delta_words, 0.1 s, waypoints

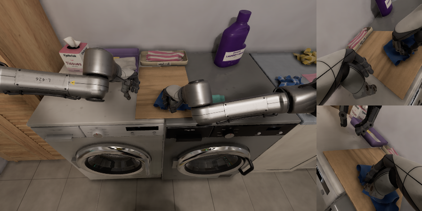R 48 526 452, -6 99 11, -48 -12 87, 0, tips 18 46 132, 24 61 134, 6 61 134, -11 58 131. L -112 455 463, -1 100 -1, -38 -1 -92, 29, tips 15 -28 134, 25 -73 135, 7 -73 135, -11 -74 131. Base. Head 0 49. Camera 551, 0 75 66, 100 0 0

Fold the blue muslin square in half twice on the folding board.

R up 9 away 1 tipaway 0t500512495i499493497m500496498r500500500 L right 0 cw 1 close 1t500500500i500500500m500500500r500500500 B499500500 E502502
